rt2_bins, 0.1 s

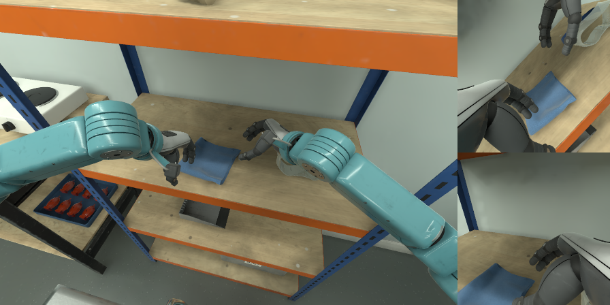R 497 65 1071, 6 69 -72, 100 0 8, 57, tips 15 11 124, 21 83 125, 4 83 125. L 397 202 1054, -2 0 -100, -99 10 2, 57, tips 15 -11 124, 21 -82 125, 4 -83 125. Camera 121 19 1444, 67 16 -73, 24 -97 0

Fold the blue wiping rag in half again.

0 112 121 130 128 128 128 103 128 128 128 128 128 128 128 128 128 123 140 128 129 134 128 104 128 128 128 128 128 128 128 128 128
